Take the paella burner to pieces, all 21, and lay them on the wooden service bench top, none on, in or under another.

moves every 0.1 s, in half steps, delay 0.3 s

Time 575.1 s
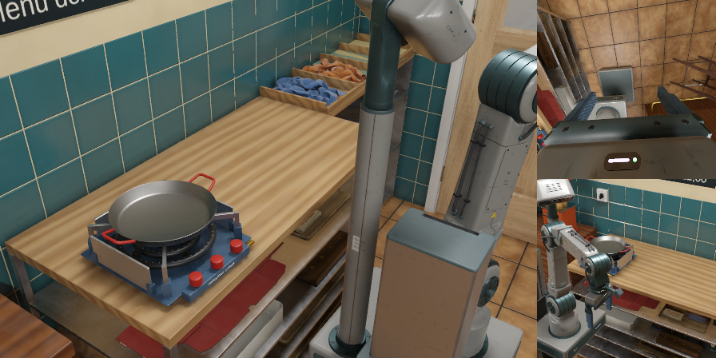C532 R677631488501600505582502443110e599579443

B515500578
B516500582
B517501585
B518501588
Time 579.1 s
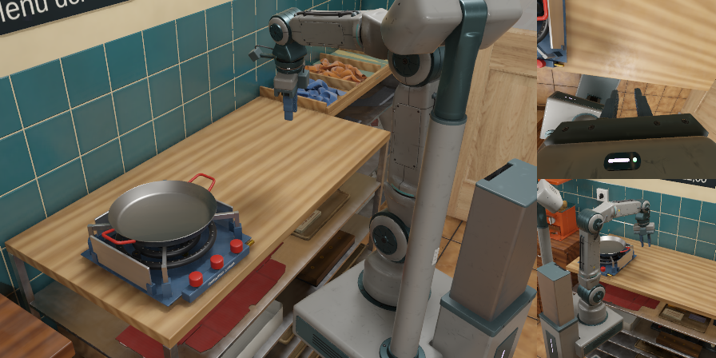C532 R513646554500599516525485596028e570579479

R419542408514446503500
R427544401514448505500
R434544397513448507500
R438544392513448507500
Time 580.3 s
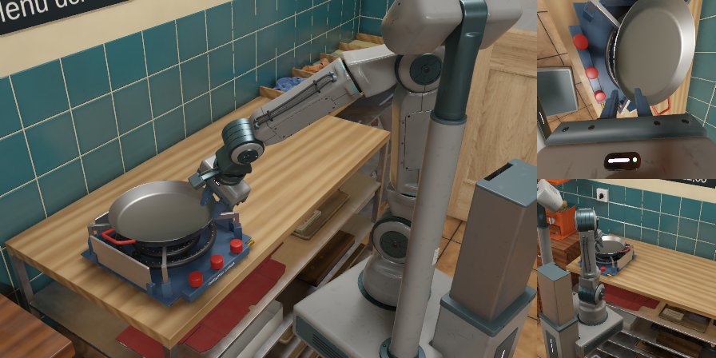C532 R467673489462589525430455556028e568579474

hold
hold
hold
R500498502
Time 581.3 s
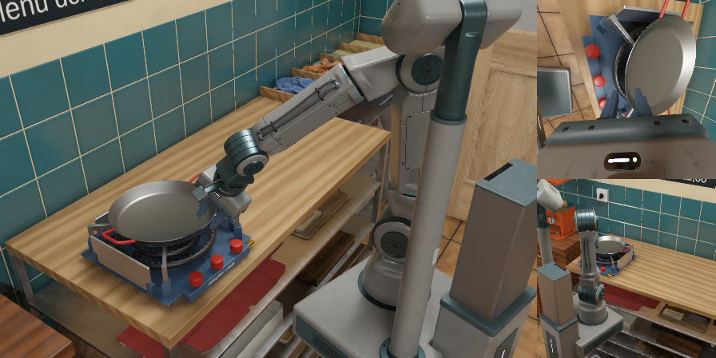C532 R466674484459588523427453550028e567579473

R483540510
R491522505
hold
hold
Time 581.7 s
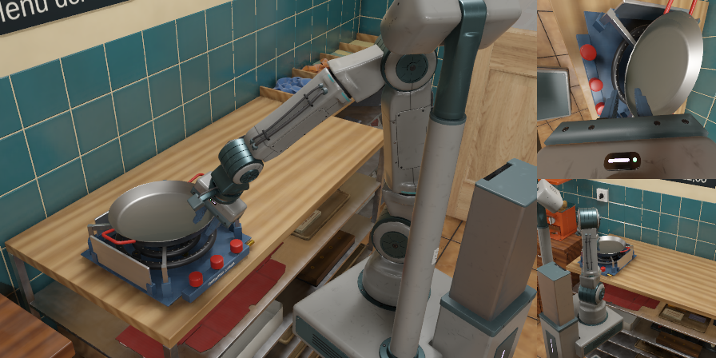C532 R463682486459588523427453550028e558581478

R500500500500498500472
hold
hold
hold
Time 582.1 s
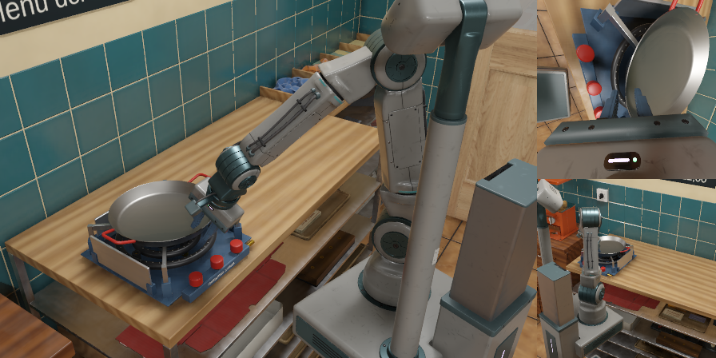C532 R462684487459588523427453550028e558581478

hold
R500502498498500496500
hold
hold
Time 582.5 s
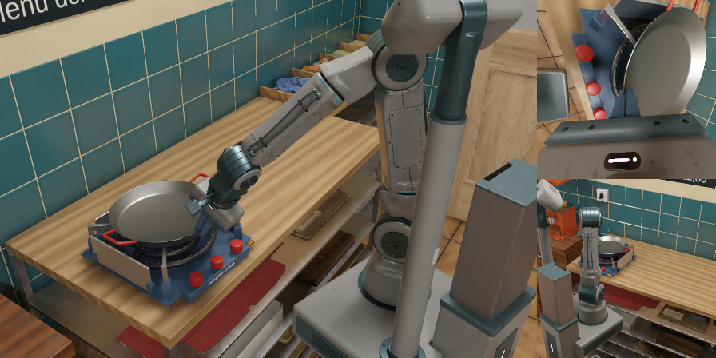C532 R462684487458588524428452550002e558581478

hold
hold
R500504498
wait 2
R502486502
R505470513
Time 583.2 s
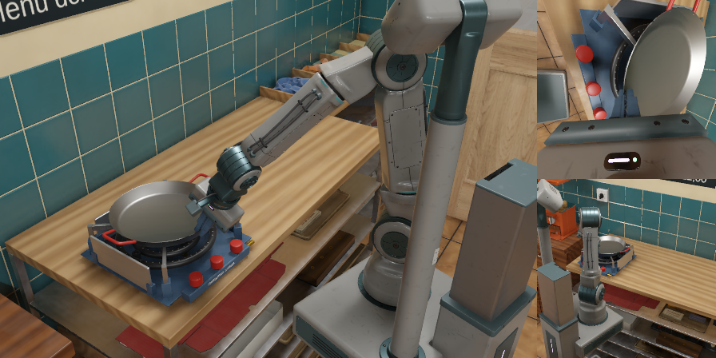C532 R462684487458588524428452550002e558581478

R510466543
R517470576504504504500
R524474605505508507500
R530484623506510505500
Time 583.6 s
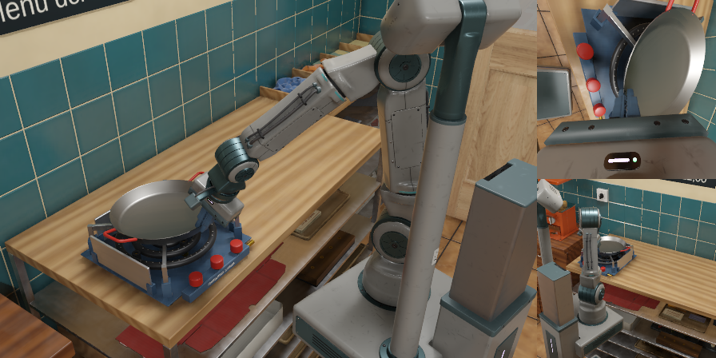C532 R463680490461590521426456551002e561580478

R533496634506516505500
R535502636506520505500
R535504632506520505500
R536506628506520505500
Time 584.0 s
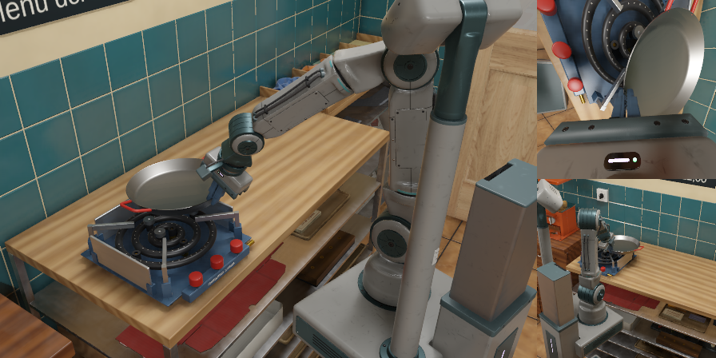C532 R468678512462589524429455554002e564580478

R536510630506522505500
R535512632506522505500
R535512634506522505500
R535512634506522505500
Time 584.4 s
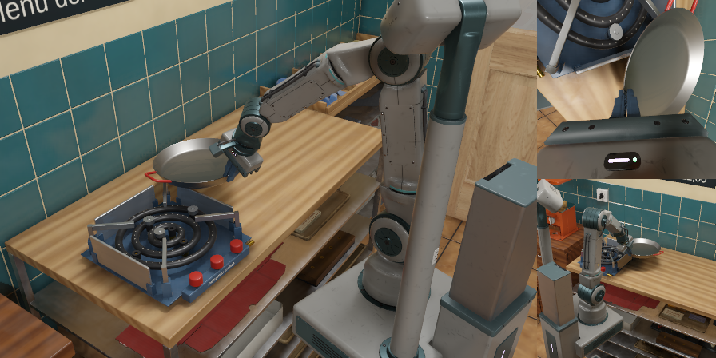C532 R477681544466589532440454565002e561581486

R535512632506522505500
R534514630506522505500
R532516630506522503500
R532518630506522503500
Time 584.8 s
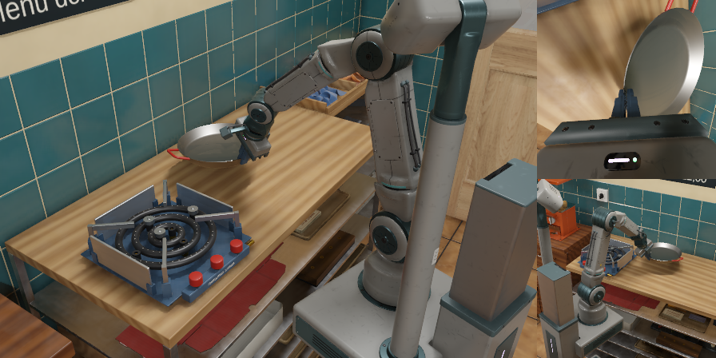C532 R485685574471588537452453574002e555584499

R532520630506522503500
R534520630508522503500
R533520632508522503500
R531520632508520503500
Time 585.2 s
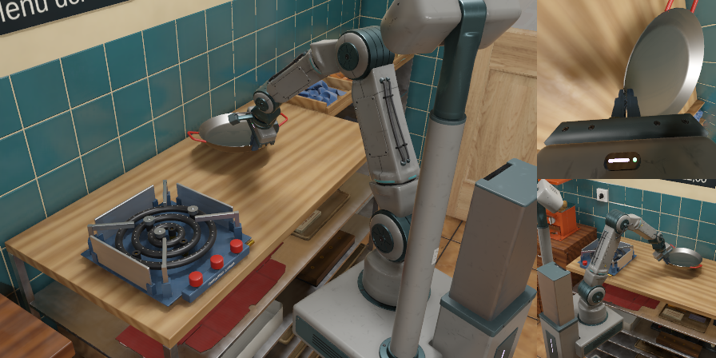C532 R491689599477588541464453580002e551589511

R533520632508518503500
R536520628508518503500
R534522628508516503500
R530526627508512503500
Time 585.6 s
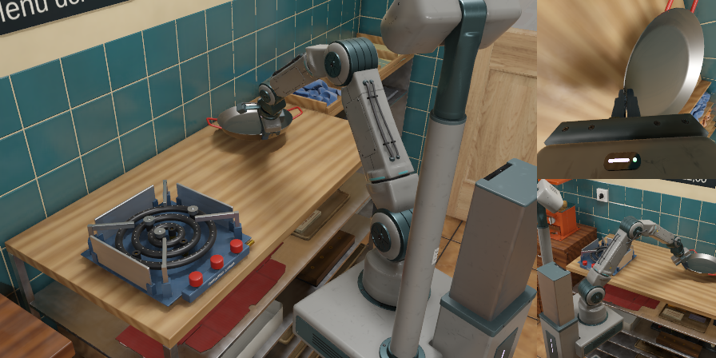C532 R499695627484588545477452585002e547600529

R525528615
R519528592508504501500
R509528555
R500528524
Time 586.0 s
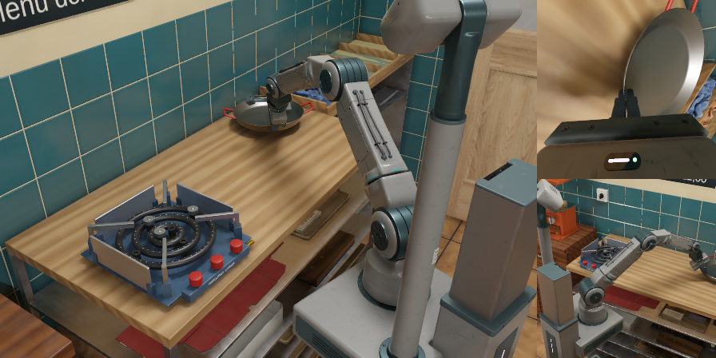C532 R508703657488588547486452587002e548623551

R495514506
R498510500500500498514
R498512500500500498512
hold
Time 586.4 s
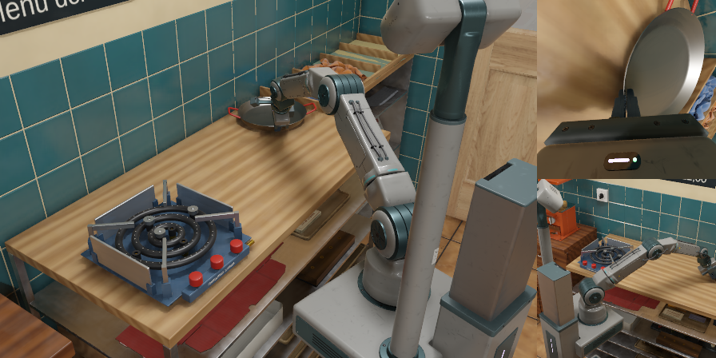C532 R510708665488586549487449585002e547631556

hold
hold
hold
R497480486
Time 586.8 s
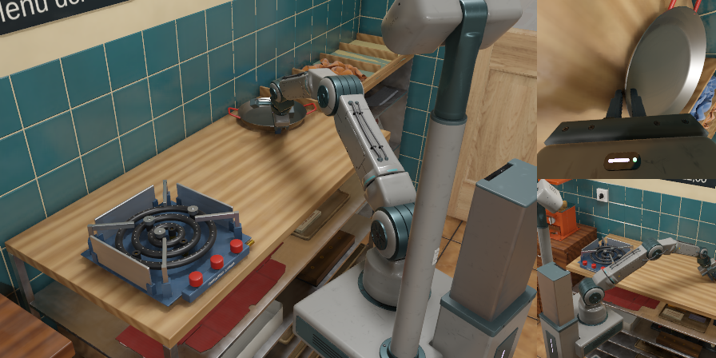C532 R510709665489586549487449585014e547631556

R497458466500500500515
R490444437498502500500
R478448412494506499500
R468456390492512499500
R462464378488516499500
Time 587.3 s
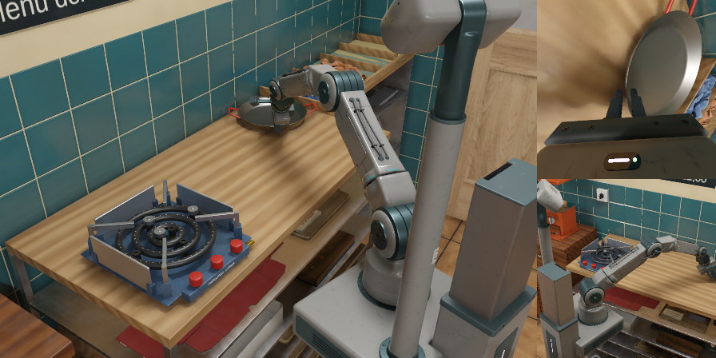C532 R510703660489586550487449585028e547622551

R458472375484522498500
R454478377480526500500
R452480375478526500500
R452478371478528500500
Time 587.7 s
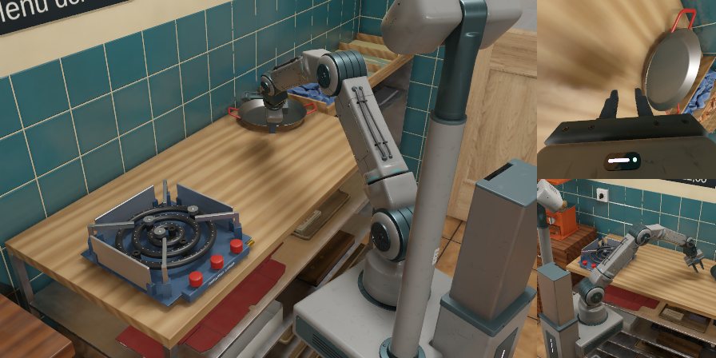C532 R503695640493589546494454588029e543609538

R450482369480528502500
R451486367480528504500
R451488367480526504500
R450488369480526504500
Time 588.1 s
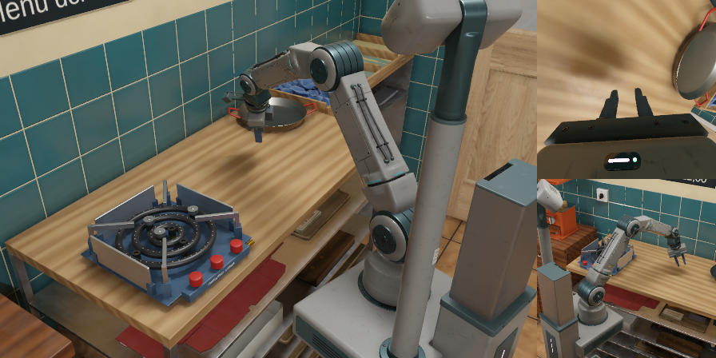C532 R492689609500595532515468594029e538599521

R448488370479528506500
R448488374479528508500
R448490374481526508500
R448492370483526508500
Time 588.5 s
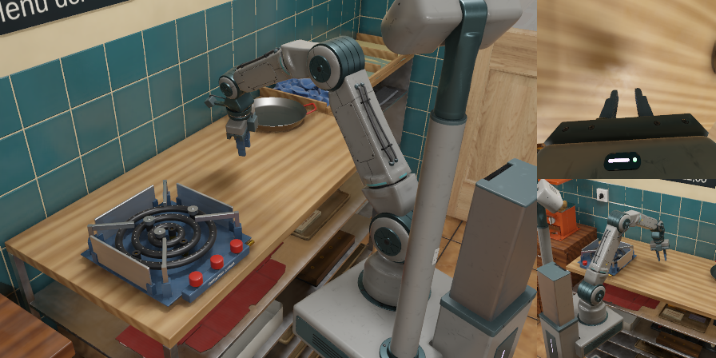C532 R482687581502598518534482592029e536594511

R444492372485522507500
R446490378487516505500
R452492391492510503500
R463494408496506504500
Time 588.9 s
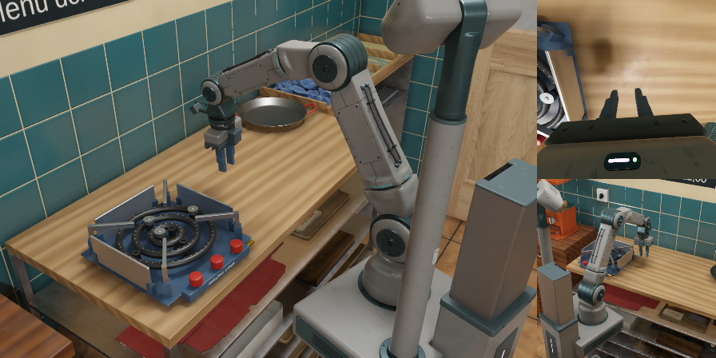C532 R472685557498600507551495586029e537592504

R477498448
R492500483
hold
hold
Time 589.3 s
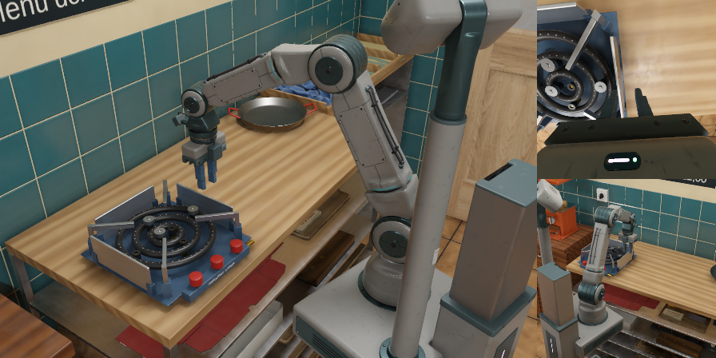C532 R461683532495600502558502581029e535590496

hold
hold
R502498502
hold
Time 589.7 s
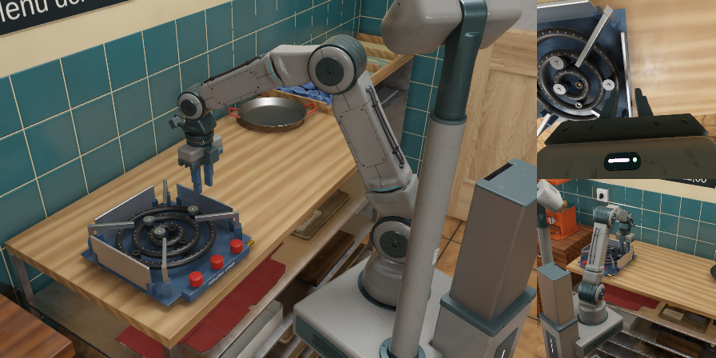C532 R461683531495600501558502581029e535590496

hold
hold
R498518502
R496534504
R498540504
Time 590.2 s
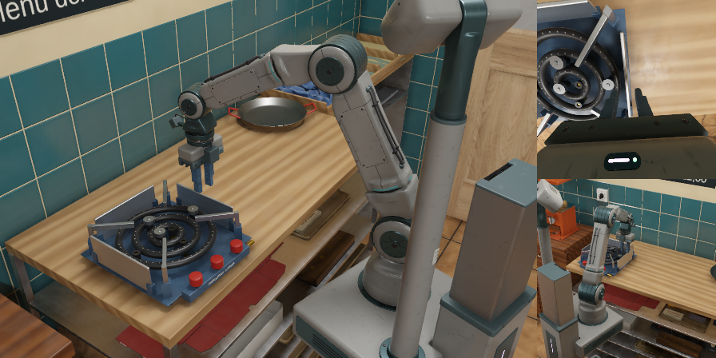C532 R461683532495600501558502581029e535590497

R500534502
R502518502
R500506500
hold
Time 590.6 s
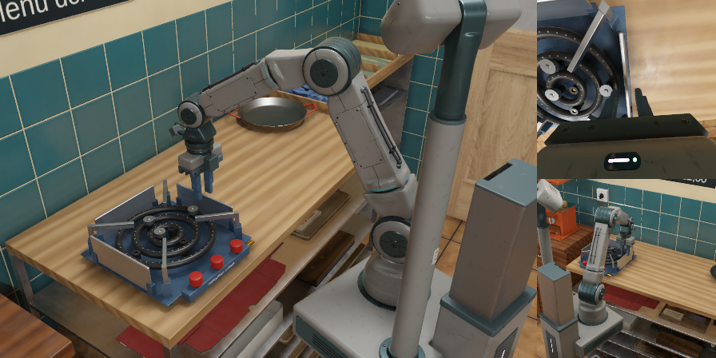C532 R461691532495600501558502581029e532592498

R500500500500500500470
hold
hold
hold
hold
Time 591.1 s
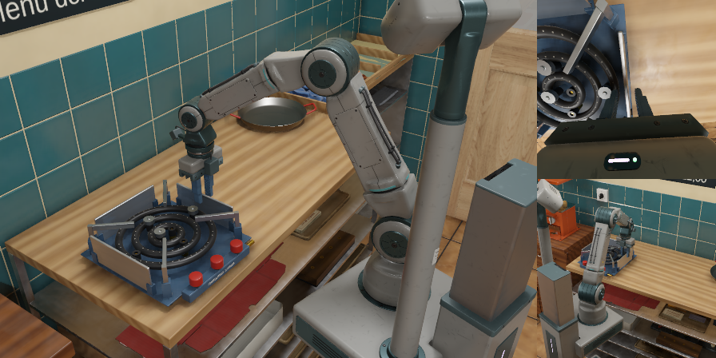C532 R461691532495600501558502581029e532592498

hold
hold
hold
hold
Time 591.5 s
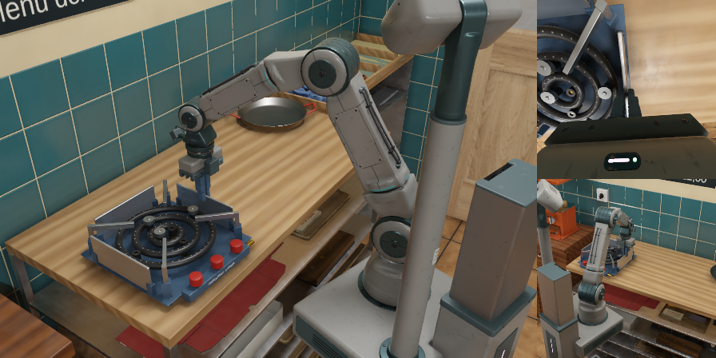C532 R461691533495600501558502581005e532592498

hold
R500472498
R502444500
R509430509502500500500
R520434524504500498500
R542446546509500495500
R564462568513498489500
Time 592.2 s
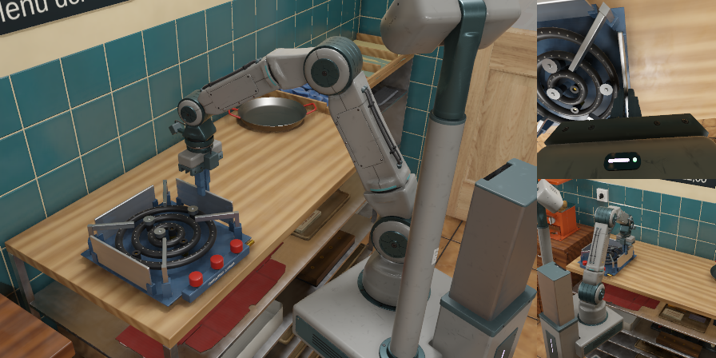C532 R461684533495600502558502581005e536590497

R582480588522498484500
R591496597528500479500
R595504600533500475500
R597510598535498475500
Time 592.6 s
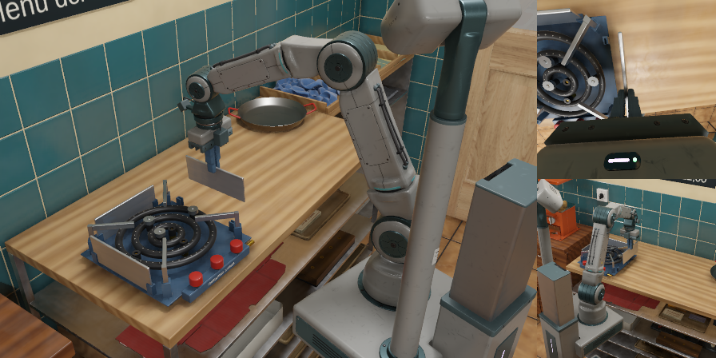C532 R472673544501600510557492581005e542587496

R597516596535498475500
R599520596535498475500
R595526596535498475500
R593528595537498475500
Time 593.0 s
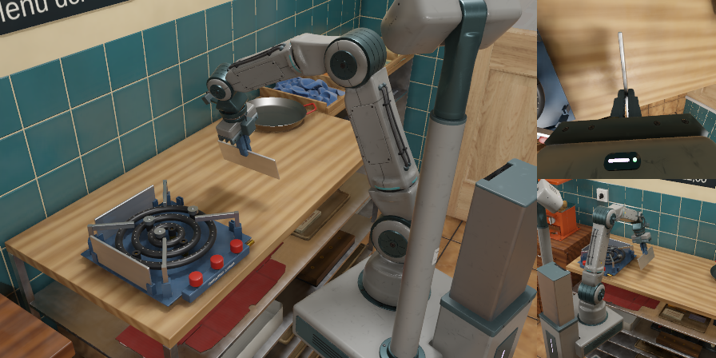C532 R490674563515594530554467577005e544586496

R591532595537498475500
R589538595534498477500
R588546591532498479500
R584552585528498481500
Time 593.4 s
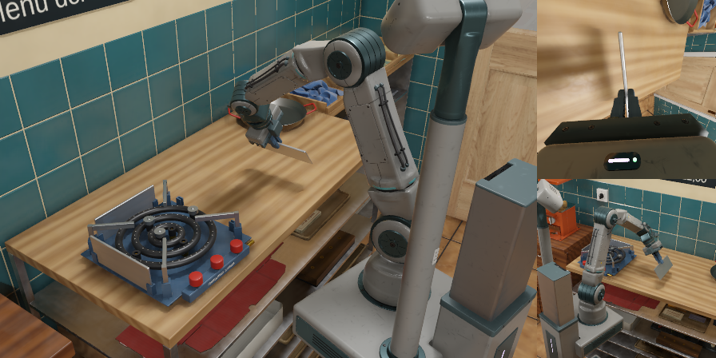C532 R514680587533577555543436564005e541588500

R571556571519500486500
R557560556513500491500
R533558533
R513550513
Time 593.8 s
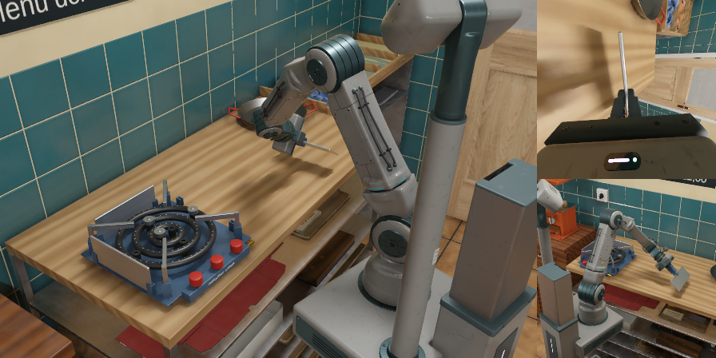C532 R531688604542559569532419549005e533594506

R504530504
R500512500500500500540
R500500500500500500540
R498500498500500500534
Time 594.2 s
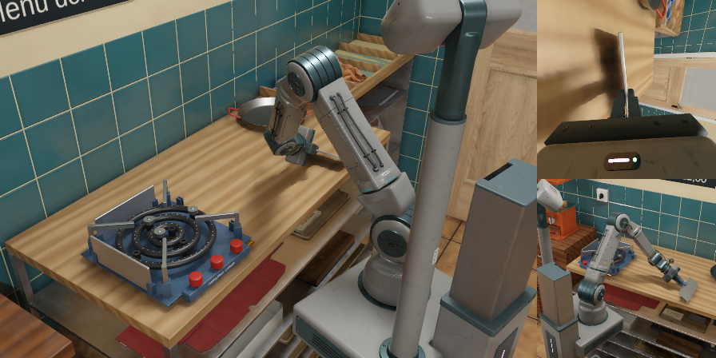C532 R539701612544553572529415545005e525603515

R500500500
R500500500
hold
hold
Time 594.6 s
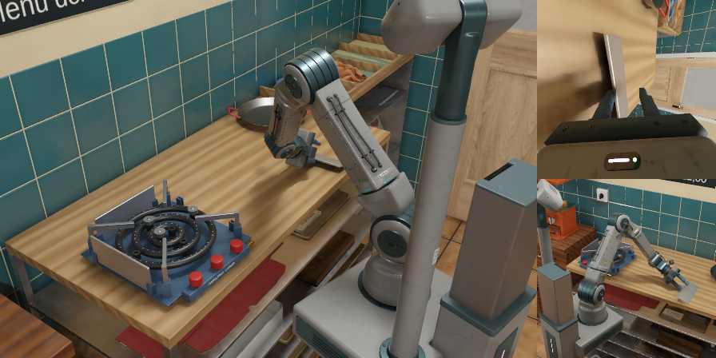C532 R539701612544553572529415545051e524603515

hold
R488500481
R475498463
R468484457500498500500
R468470457498496502479
R460458440491492505500
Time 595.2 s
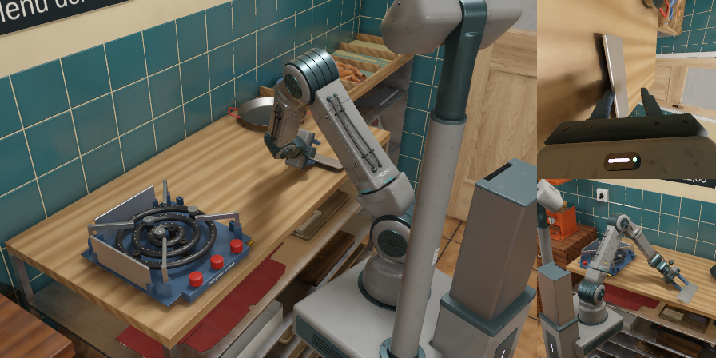C532 R537701610544553572529415545051e524602513

R447454421483488510500
R439460406474480516500
R436470397466474517500
R430476391462470516500
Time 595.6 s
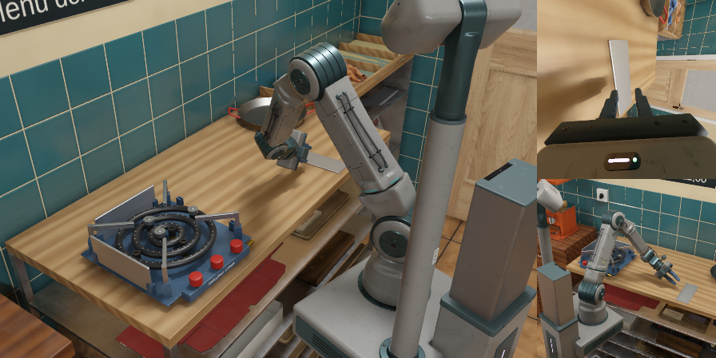C532 R530696600541556572529417548030e529596506

R424480388460470514500
R423480386458470514500
R423480386457468512500
R425484386455468508500
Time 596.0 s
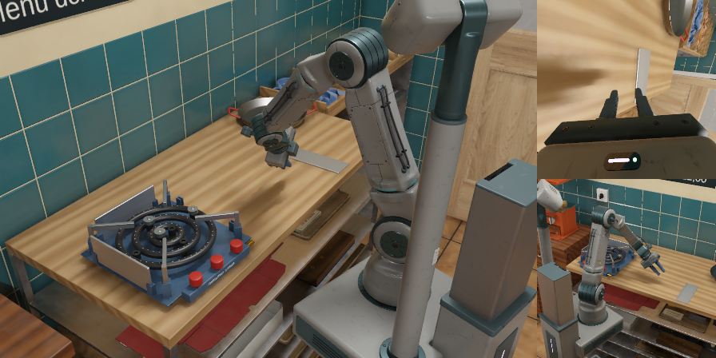C532 R513688575518577561525437573030e549584491

R427488386455470506500
R427490384455470504500
R431490381458470502500
R431492381462472500500
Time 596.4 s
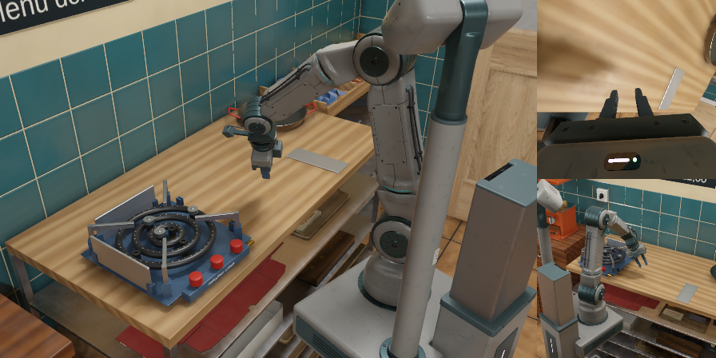C532 R499685553502592539512461591030e556582487

R433492383466478499500
R438494395476486500500
R444498414486492499500
R467498449494496499500
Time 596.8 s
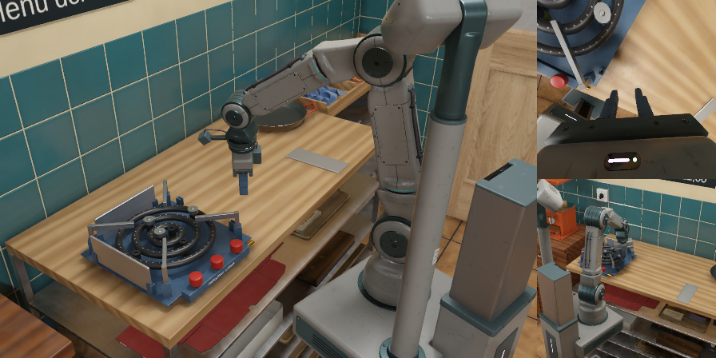C532 R481683524495600507489493599030e553582486

R488500483
hold
hold
R502520504
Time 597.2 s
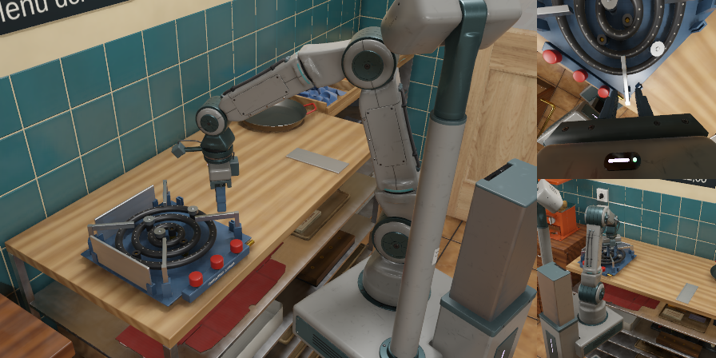C532 R472682508496600498484501599030e549583486

R504536504
R501540506
R500534504
R500518502
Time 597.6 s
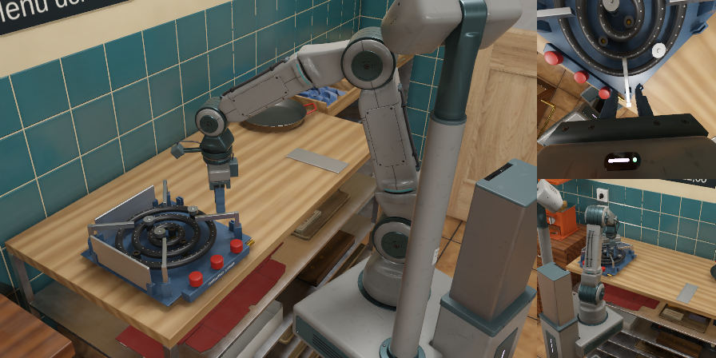C532 R472685509496600498484502599030e547584487

hold
R500500500
R500500500500500500470
hold
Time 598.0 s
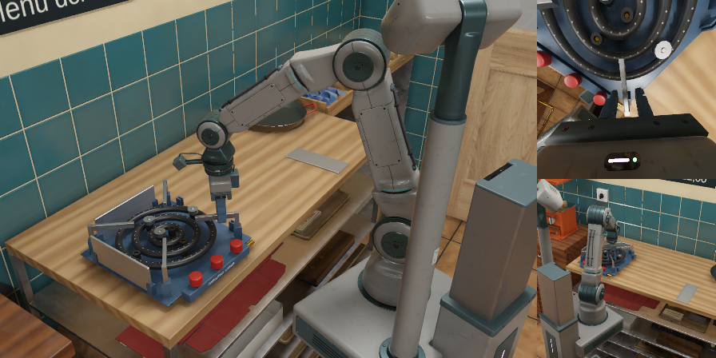C532 R472690510496600497484502599030e545584488

hold
hold
hold
hold
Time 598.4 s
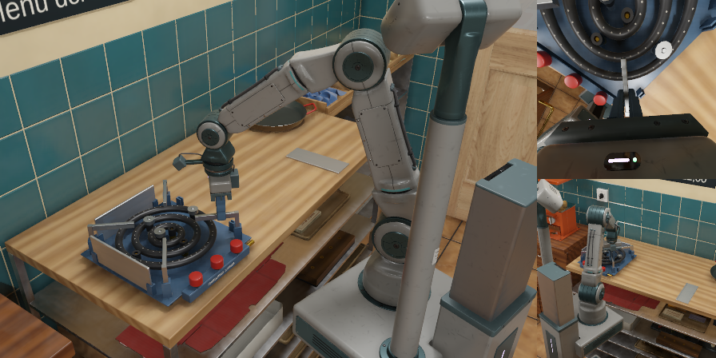C532 R472690509496600497484502599007e545584488

R500468500
R500436502
R502424504
R501434514
R498450538504500500500
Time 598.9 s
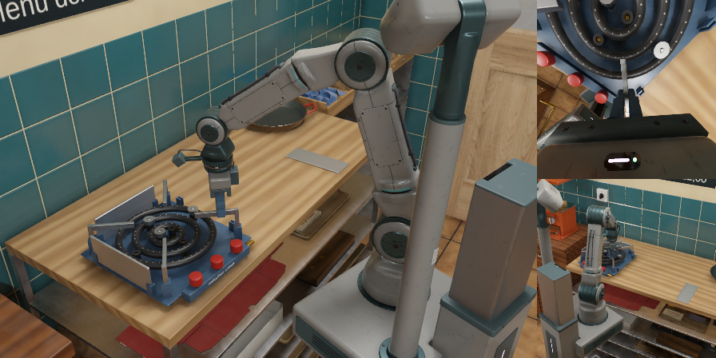C532 R472686509496600497484502599007e546584487

R496466564506504501500
R497484596512510501500
R500496623518514502500
R499502637526518503500
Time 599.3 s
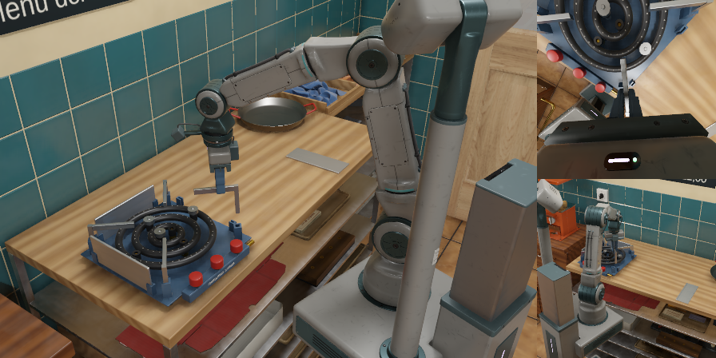C532 R472673515495600499484500599007e551582486

R498506641532522501500
R498510642536526500500
R500512643538526500500
R498516641538526498500
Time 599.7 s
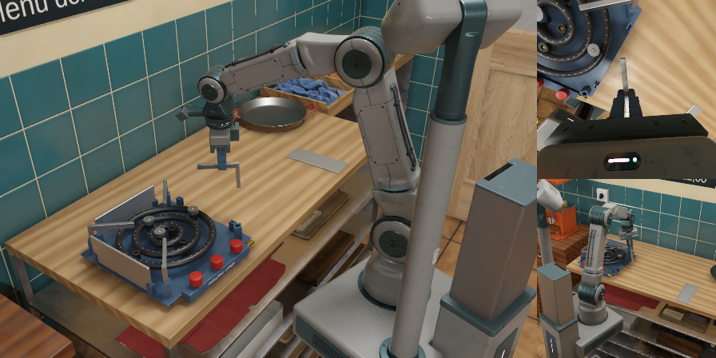C532 R472673546496598518498482598007e545585493

R497518638537526496500
R496522640537526492500e420550534
R496524640537526492500e414562536
R497524636537524490500
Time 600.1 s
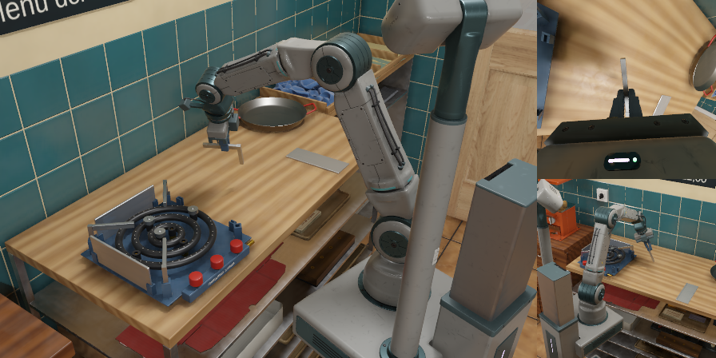C532 R472675574503591541515459590007e537589498

R503524635535524487500
R505528633533526487500
R506534629534524485500
R502540625530520485500
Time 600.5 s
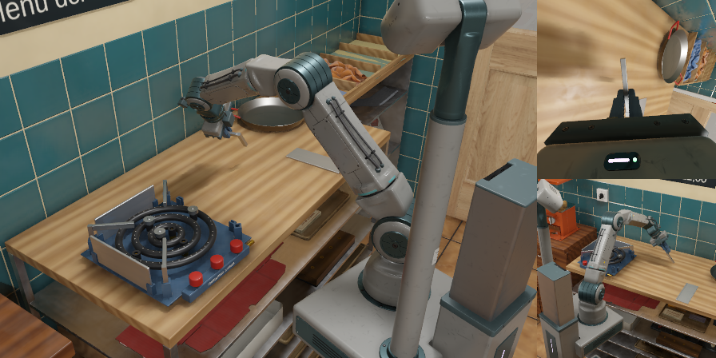C532 R473680604519577561526436572007e520603507

R501542619523518488500
R500544600517512492500
R500546584511506495500
R501544556506502497500
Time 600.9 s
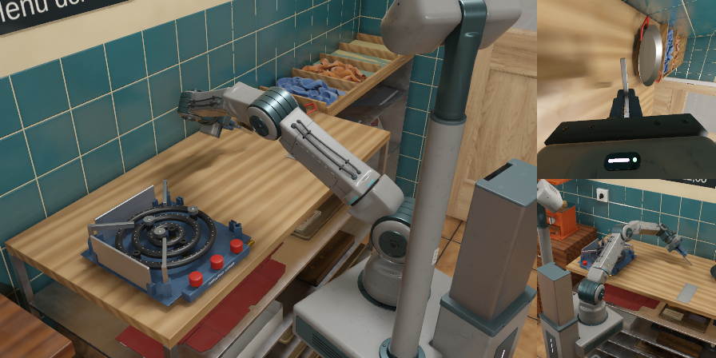C532 R474688635540558571530419550007e503636527

R501548528
R499534508
R500514502500500500540
R502502502500500500540
